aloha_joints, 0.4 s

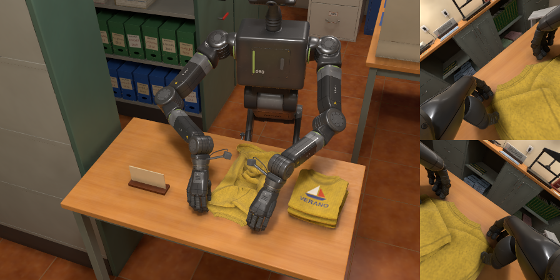R joints 65 32 -68 79 43 -62 55, 621 -160 17, -2 14 -99, 100 -7 -3, 38, tips 15 20 124, 21 73 125, 5 73 125, -13 74 122, -27 76 110. L joints 66 8 -57 50 50 -57 16, 664 26 17, -8 -12 -99, -94 34 3, 38, tips 15 -20 124, 21 -74 126, 4 -73 125, -13 -74 122, -28 -75 109. Torso joints 272. Base. Camera 1717 157 1260, -75 -20 -64, -22 98 -5
[1.155, 0.136, -0.988, 0.869, 0.865, -0.988, 0.281, 0.40, 0.015, -0.020, 0.124, 0.021, -0.074, 0.126, 0.004, -0.073, 0.125, -0.013, -0.074, 0.122, -0.028, -0.075, 0.109, 1.127, 0.563, -1.194, 1.376, 0.748, -1.077, 0.952, 0.39, 0.015, 0.020, 0.124, 0.021, 0.073, 0.125, 0.005, 0.073, 0.125, -0.013, 0.074, 0.122, -0.027, 0.076, 0.110, 0.272, 0.000, 0.000, 0.000]

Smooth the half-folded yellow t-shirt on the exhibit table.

[1.148, 0.140, -0.989, 0.876, 0.865, -0.987, 0.283, 0.29, 0.015, -0.025, 0.124, 0.021, -0.067, 0.126, 0.004, -0.068, 0.125, -0.013, -0.069, 0.122, -0.028, -0.070, 0.109, 1.121, 0.562, -1.196, 1.378, 0.744, -1.075, 0.956, 0.29, 0.015, 0.025, 0.124, 0.021, 0.068, 0.125, 0.004, 0.068, 0.125, -0.013, 0.068, 0.122, -0.027, 0.073, 0.110, 0.272, 0.000, 0.000, 0.000]
